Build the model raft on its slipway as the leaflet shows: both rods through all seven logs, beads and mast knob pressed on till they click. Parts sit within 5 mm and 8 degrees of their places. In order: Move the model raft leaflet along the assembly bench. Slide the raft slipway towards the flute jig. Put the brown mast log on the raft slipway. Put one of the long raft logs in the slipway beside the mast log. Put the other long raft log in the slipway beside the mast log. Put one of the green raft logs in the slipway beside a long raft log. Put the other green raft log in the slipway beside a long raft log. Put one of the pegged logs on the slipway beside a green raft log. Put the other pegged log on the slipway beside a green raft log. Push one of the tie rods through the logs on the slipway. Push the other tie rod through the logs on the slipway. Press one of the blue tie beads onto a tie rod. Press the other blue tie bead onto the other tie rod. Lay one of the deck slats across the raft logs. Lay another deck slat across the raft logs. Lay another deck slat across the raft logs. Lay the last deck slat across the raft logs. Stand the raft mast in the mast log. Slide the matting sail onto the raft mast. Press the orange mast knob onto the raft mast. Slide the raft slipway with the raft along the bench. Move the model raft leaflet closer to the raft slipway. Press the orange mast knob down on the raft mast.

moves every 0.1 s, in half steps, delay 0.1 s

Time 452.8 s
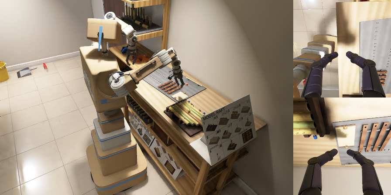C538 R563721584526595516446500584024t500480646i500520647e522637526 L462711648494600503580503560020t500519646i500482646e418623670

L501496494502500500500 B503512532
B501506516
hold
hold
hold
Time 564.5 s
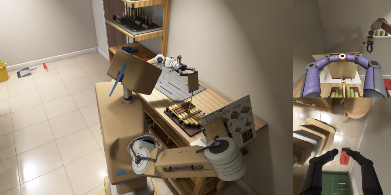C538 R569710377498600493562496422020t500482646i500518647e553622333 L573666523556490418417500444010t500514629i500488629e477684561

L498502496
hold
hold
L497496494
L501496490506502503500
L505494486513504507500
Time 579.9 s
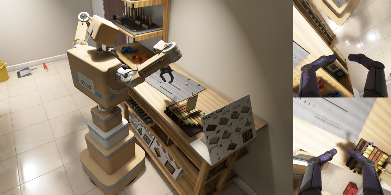C538 R542710576523596517585489448028t500478646i500522647e535625513 L420710658493600502400493497028t500522630i500478631e374623664

R575498587541520467500e516536535
R575500587541520467500e520546541
R575500587540518469500
R576500589541518467500
R575502587541520467500
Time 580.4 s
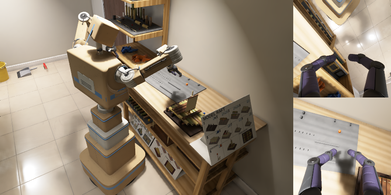C538 R566711602555572542569489428028t500478646i500522647e538635526 L420710658493600502400493497028t500522630i500478631e374623664

R573502586540520469500
R572510585540518469500e502576559
R565536575537516471500
R551566559530514477500e494602557
R528584534519508485500e496598540
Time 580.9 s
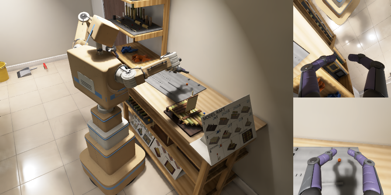C538 R585718623577542548554498416028t500478646i500522647e538655542 L420710658493600502400493497028t500522630i500478631e374623664

R506592510e496582522
R499576497e496564509
R496556498
R496526498
R496506498
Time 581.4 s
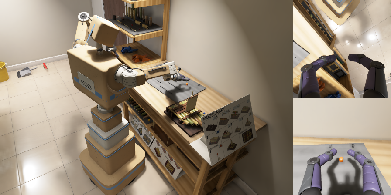C538 R586736625579538549553499415028t500478646i500522647e537669545 L420710658493600502400493497028t500522630i500478631e374623664

hold
R499498497
R501500498i500499500
R507518504e496522503
R514538507e489544508
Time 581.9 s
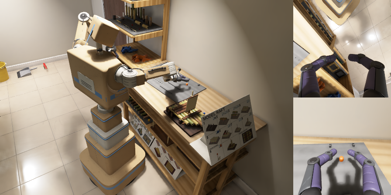C538 R587737625579538549553500415028t500478646i500522647e537670545 L420710658493600501400493497028t500522630i500478631e374623664

R518546509503498499500e483552516
R513544509e480550517
R507536504e484544510
R502526501e486536506
R499524497
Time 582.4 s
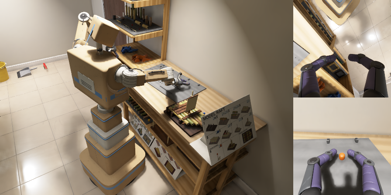C538 R590749627578537550553500415027t500478646i500521647e533681547 L420710658493600502400493497028t500522630i500478631e374623664

R499520497
R498512499
R496504498
hold
hold
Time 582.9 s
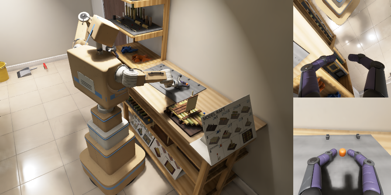C538 R590753627578537550554500416027t500478646i500521647e531686548 L420710658493600501400493497028t500522630i500478631e374623664

Rt500506500i500494500
hold
Rt500506500i500494500
Rt500506500i500494500
Rt500504500i500497500
R499496497t500506497i500490496
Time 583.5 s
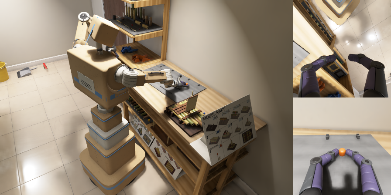C538 R590753627578537550554500416015t500484647i500516647e531686548 L420710658493600501400493497028t500522630i500478631e374623664

Rt500511494i500481491
Rt500516492i500474487
Rt500515493i500476488
Ri500476488
hold
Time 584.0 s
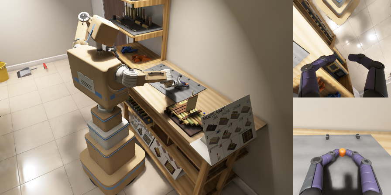C538 R590753627578537550554500416011t500487645i500514646e531686548 L420710658493600501400493497028t500522630i500478631e374623664

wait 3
R499494497
R499486497
R499474497
R499462497
R498452499
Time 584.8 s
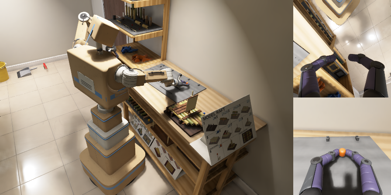C538 R590750627578537550554500416011t500487645i500514646e533684548 L420710658493600501400493497028t500522630i500478631e374623664

R499452497
R498456499
R499470497
hold
hold
